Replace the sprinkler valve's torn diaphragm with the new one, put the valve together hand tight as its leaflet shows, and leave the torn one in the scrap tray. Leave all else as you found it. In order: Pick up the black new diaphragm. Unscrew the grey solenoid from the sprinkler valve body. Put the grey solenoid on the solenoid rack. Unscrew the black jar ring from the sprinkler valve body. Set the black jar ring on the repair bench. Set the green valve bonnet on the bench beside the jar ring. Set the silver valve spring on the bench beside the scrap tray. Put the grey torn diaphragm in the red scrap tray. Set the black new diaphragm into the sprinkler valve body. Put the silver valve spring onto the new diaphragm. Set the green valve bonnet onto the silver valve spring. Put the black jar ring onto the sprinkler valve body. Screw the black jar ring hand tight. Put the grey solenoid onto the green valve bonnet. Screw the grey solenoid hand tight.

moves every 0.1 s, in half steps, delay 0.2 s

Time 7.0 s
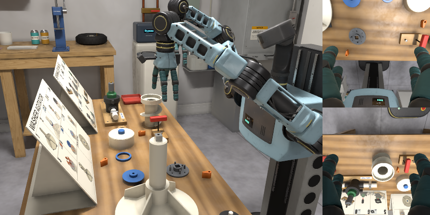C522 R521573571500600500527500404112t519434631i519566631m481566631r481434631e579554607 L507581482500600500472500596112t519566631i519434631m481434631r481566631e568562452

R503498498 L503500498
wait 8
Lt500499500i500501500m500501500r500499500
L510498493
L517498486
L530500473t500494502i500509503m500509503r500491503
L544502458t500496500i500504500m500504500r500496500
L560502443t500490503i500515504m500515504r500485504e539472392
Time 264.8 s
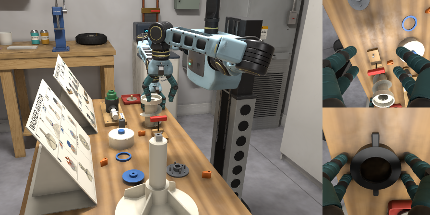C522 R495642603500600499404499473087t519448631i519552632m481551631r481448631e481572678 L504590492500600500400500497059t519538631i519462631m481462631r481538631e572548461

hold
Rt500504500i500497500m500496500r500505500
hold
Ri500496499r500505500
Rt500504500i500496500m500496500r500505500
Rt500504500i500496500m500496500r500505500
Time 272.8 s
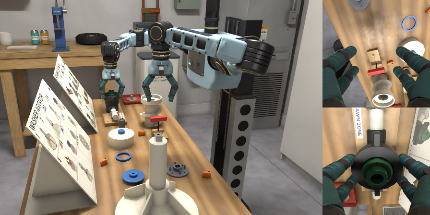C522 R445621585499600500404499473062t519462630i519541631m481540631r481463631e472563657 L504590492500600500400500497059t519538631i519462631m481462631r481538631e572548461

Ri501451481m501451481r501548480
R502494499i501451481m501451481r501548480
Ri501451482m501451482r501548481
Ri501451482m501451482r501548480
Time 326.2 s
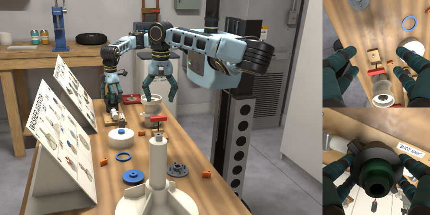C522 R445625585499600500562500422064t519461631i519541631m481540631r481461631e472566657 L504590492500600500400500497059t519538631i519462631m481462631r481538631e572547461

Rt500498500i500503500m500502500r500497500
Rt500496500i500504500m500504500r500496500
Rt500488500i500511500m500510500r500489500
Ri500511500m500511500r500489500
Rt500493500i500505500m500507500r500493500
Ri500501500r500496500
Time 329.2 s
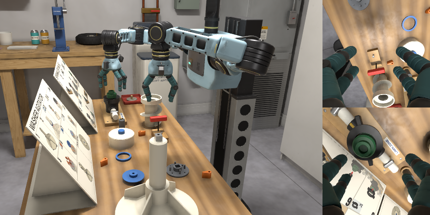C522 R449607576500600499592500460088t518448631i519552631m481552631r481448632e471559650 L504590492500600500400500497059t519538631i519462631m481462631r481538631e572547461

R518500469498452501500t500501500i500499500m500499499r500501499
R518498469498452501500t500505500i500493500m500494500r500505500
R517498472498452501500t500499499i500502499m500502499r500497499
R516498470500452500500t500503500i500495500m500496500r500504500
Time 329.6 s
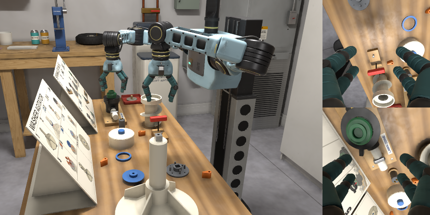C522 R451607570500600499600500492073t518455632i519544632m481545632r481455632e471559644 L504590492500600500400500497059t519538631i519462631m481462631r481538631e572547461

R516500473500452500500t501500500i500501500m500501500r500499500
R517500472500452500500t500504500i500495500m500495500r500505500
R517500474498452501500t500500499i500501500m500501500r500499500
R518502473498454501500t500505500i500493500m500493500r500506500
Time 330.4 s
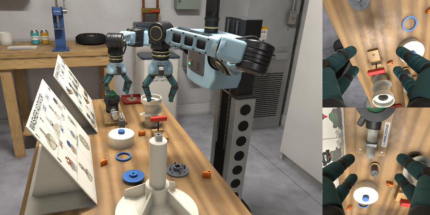C522 R456608559501600500589500547062t519460631i519539631m481539631r481460631e471560634 L504590492500600500400500497059t519538631i519462631m481462631r481538631e572547461

R518504476498452501500t500501500i500499500m500498500r500502500
R516504477498452501500t500501500i500500501m500499500r500501500
R516506477500452500500
R516508480500452500500t500506499i500491499m500492499r500508499
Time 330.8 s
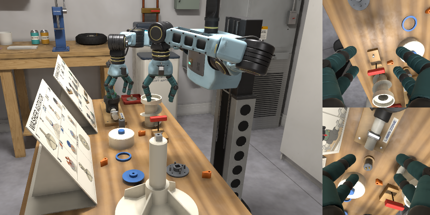C522 R459609555500600500572500570059t519462631i519537631m481537631r481462631e472560630 L504590492500600500400500497059t519538631i519462631m481462631r481538631e572547461

R517510482500452500500t500504500i500496500m500497500r500503500
R518510483498452501500t500510499i500486498m500486498r500514498
R518512483498452501500t500500501i500499500m500499500r500501500
R516514484500452500500t500500501i500501500
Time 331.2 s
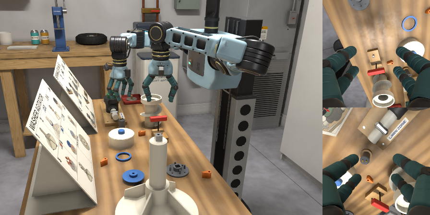C522 R461610551500600500549500587047t519468631i519531631m481531631r481468631e472561627 L504590492500600500400500497059t519538631i519462631m481462631r481538631e572547461

R514514486500452500500t500499501i500503501m500503501r500498501
R513516487500452500500t500501500
R516518487498452501500i500499500m500499500
R514518488498452501500t500505499i500493499m500493499r500506499
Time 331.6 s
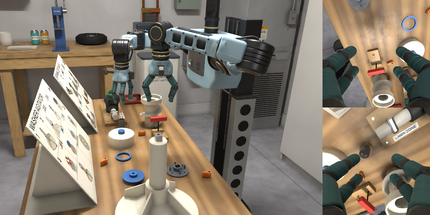C522 R464613548501600500522500597046t519468631i519531631m481531631r481469631e473562624 L504590492500600500400500497059t519538631i519462631m481462631r481538631e572547461

R514518488500452500500t500501500i500499500m500499500r500501500
R511520488500452500500
R509524489500452500500
R507526493500454500500
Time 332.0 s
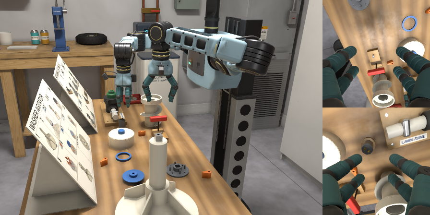C522 R466616546500600500494500600042t519470631i519529631m481529631r481471631e474563621 L504590492500600500400500497059t519538631i519462631m481462631r481538631e572547461

R504526495498454501500
R502526496498454501500
R502524496498454501500
R502522499500460500500
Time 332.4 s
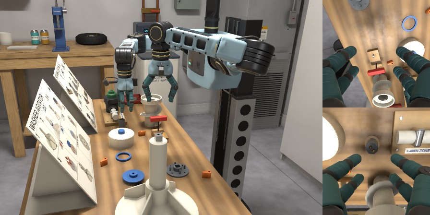C522 R466620544500600500470500595043t519470631i519530631m481530631r481471631e474565620 L504590492500600500400500497059t519538631i519462631m481462631r481538631e572547461

R501520502500466500500
R501514502500476500500
R502510503498484501500
hold
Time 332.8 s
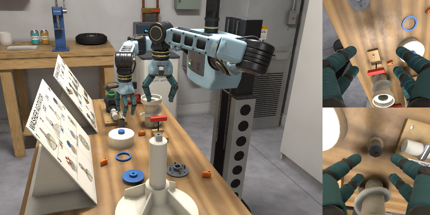C522 R466625543500600501447500585043t519470631i519530631m481530631r481471631e474567619 L504590492500600500400500497059t519538631i519462631m481462631r481538631e572547461

R502502503500496500500
hold
hold
hold
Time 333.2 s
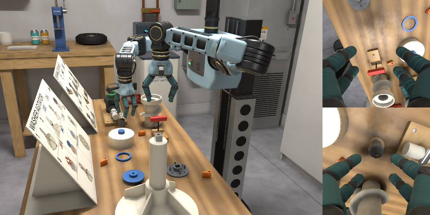C522 R466625543500600500444500583043t519470631i519530631m481530631r481471631e474567620 L504590492500600500400500497059t519538631i519462631m481462631r481538631e572547461

R501500504500498500500
R501502504498494501500
R501508504498488501500
R501516504500482500500
R500522507500476500500
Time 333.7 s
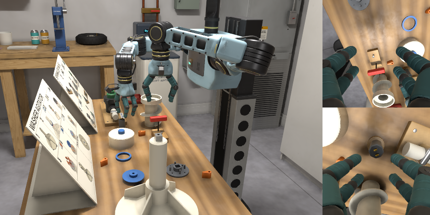C522 R466626544500600500443500582043t519470631i519530631m481530631r481471631e474567620 L504590492500600500400500497059t519538631i519462631m481462631r481538631e572547461

R498528508499470498500
R498530508499466498500
R497530507500466500500
R501528504498474501500
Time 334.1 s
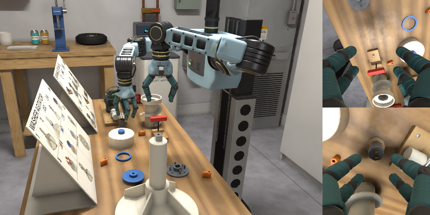C522 R466630544500600500431500572043t519470631i519530631m481530631r481471631e474570621 L504590492500600500400500497059t519538631i519462631m481462631r481538631e572547461

R501524502
R501518502498494501500
R499512503500498500500
hold
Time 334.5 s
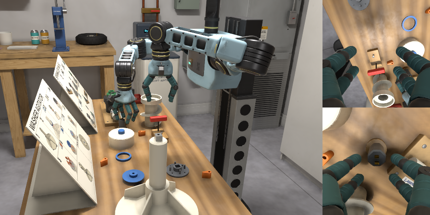C522 R466634545500600500422500562043t519470631i519530631m481530631r481471631e474571621 L504590492500600500400500497059t519538631i519462631m481462631r481538631e572547461

hold
hold
hold
R500498500t500504499i500495499m500495499r500505499
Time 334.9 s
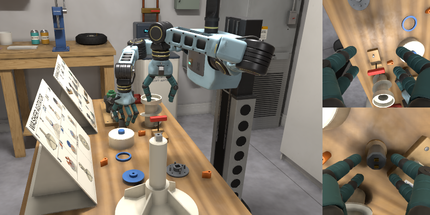C522 R465636545500600500421500562043t519470631i519530631m481530631r481471631e474572621 L504590492500600500400500497059t519538631i519462631m481462631r481538631e572547461

Rt500511497i500484496m500484496r500516496
Rt500505500i500495500m500495500r500505500
Rt500503501i500497501m500497501r500503501
R501500502t500502502i500499502m500499502r500501502
Rt500504501i500497501r500503501
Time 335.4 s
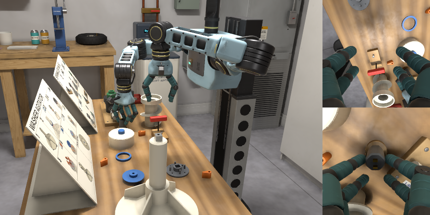C522 R465636544500600500421500562029t519477631i519522631m481522630r481478631e475572620 L504590492500600500400500497059t519538631i519462631m481462631r481538631e572547461

Rt500505500i500495500m500496500r500504500
Rt500501500i500499500m500495500r500505500
Rm500495500r500505500
Rm500495500r500505500
Rm500495500r500505500
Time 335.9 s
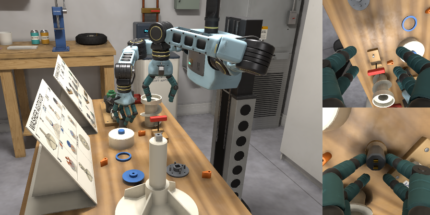C522 R465636544500600500421500562025t519479632i519521631m481517631r481483631e475572620 L504590492500600500400500497059t519538631i519462631m481462631r481538631e572547461

Rm500495500r500505500
Rm500495500r500505500
Rm500495500r500505500
Rm500495500r500505500
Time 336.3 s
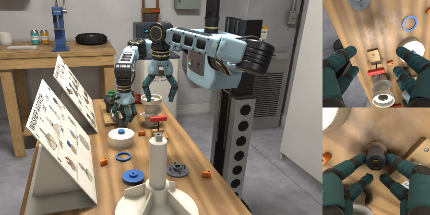C522 R465636544500600500421500562026t519479632i519521631m481512631r481489631e475572620 L504590492500600500400500497059t519538631i519462631m481462631r481538631e572547461

Rm500495500r500505500
Rt500507498i500491497m500493497r500507497
Rt500517493i500476490m500479488r500521488
Rt500526488i500463480m500468476r500532476
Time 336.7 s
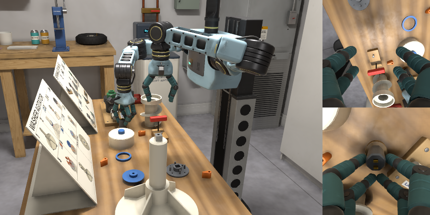C522 R465636544500600500421500562026t519479632i519521631m481507631r481493631e475572620 L504590492500600500400500497059t519538631i519462631m481462631r481538631e572547461

Rt500527486i500460476m500466473r500534473
Rm500467474
R501496502t500525488
R501494502
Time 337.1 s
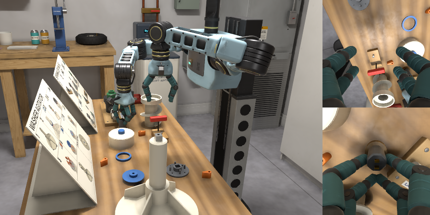C522 R465636544500600500421500562021t519482630i519519631m481505630r481495630e475572620 L504590492500600500400500497059t519538631i519462631m481462631r481538631e572547461

R501492502
R502490503
R501486504
R501482504
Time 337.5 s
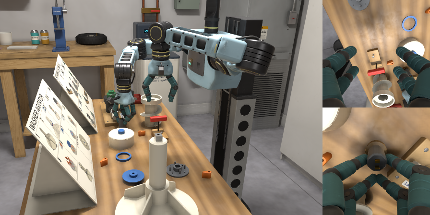C522 R465635544500600500421500562021t519482630i519519631m481505630r481495630e475572620 L504590492500600500400500497059t519538631i519462631m481462631r481538631e572547461

R499478503
R501476502
R500474500
R501478502
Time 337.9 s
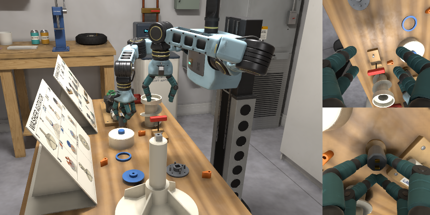C522 R465632544500600500421500562021t519482630i519519631m481505630r481495630e474570621 L504590492500600500400500497059t519538631i519462631m481462631r481538631e572547461

hold
hold
hold
R501498502
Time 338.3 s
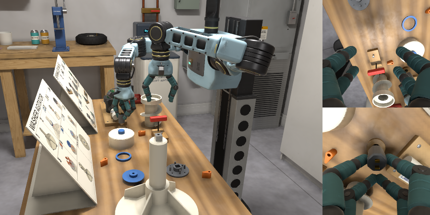C522 R465629544500600500421500562021t519482630i519519631m481505630r481495630e474569621 L504590492500600500400500497059t519538631i519462631m481462631r481538631e572547461

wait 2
R502494503
R502490503i500460475
R501480504500494500500
R498474504500488500500
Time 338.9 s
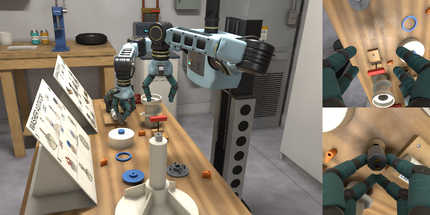C522 R465629544500600500421500562021t519482630i519519631m481505630r481495630e474569621 L504590492500600500400500497059t519538631i519462631m481462631r481538631e572547461

R494462506500476500500
R492456510500466500500
R491450518500460500500
R488452525500456500500
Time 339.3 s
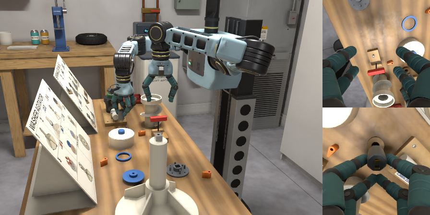C522 R464623545500600500415500552021t519482630i519519631m481505630r481495630e474566621 L504590492500600500400500497059t519538631i519462631m481462631r481538631e572547461

R485454532500456500500
R483458536500456500500
R483460540500456500500
R481464544500456500500
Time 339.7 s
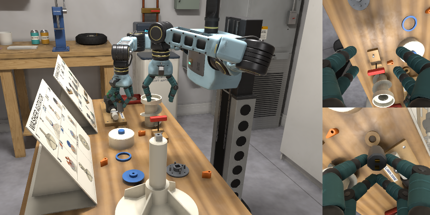C522 R462616549500600500404500529021t519482630i519519631m481505630r481495630e472563626 L504590492500600500400500497059t519538631i519462631m481462631r481538631e572547461

R479466545500456500500
R478466546500456500500
R478468546500456500500
R476470547500456500500
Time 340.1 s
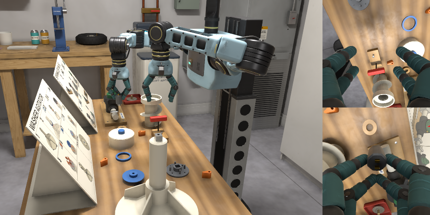C522 R458610556500600499400500503021t519482630i519519631m481505630r481495630e471560632 L504590492500600500400500497059t519538631i519462631m481462631r481538631e572547461

R475472545501456502500
R473472547503456501500
R475472545502456499500
R475474545502456499500t500524489i500459474
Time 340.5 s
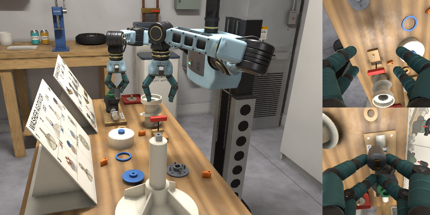C522 R454605564500600500403499477021t519482630i519519631m481505630r481495630e471558639 L504590492500600500400500497059t519538631i519462631m481462631r481538631e572547461

R477476544500456500500
R477476544500456500500
R477478544500456500500
R478480546500456500500
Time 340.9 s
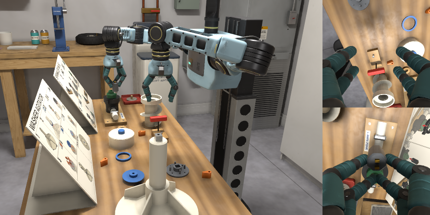C522 R450601571500600500412500452021t519482630i519519631m481505630r481495630e471557645 L504590492500600500400500497059t519538631i519462631m481462631r481538631e572547461

R476486547501456502500
R476490547501456502500
R476498547501464502500
R478506546500474500500
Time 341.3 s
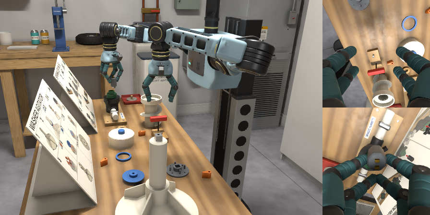C522 R446598578500600500425500433021t519482630i519519631m481505630r481495630e471557649 L504590492500600500400500497059t519538631i519462631m481462631r481538631e572547461

R482512541500486500500
R486514533
R492512524
R497508517
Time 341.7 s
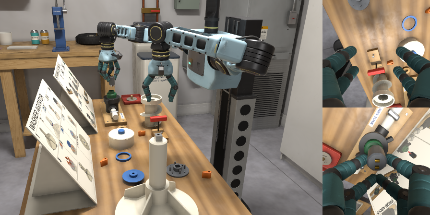C522 R442600585500600500436500423021t519482630i519519631m481505630r481495630e472558655 L504590492500600500400500497059t519538631i519462631m481462631r481538631e572547461

Rt500519493i500465480m500473481r500527481
Rt500512496i500473487m500481488r500519488
Rt500510497i500478490m500485491r500515491
hold
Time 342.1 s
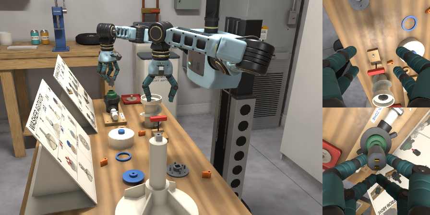C522 R441601587499600500436500423021t519481630i519519631m481505630r481495630e473559657 L504590492500600500400500497059t519538631i519462631m481462631r481538631e572547461

hold
R501500502
R501504502
R501508502
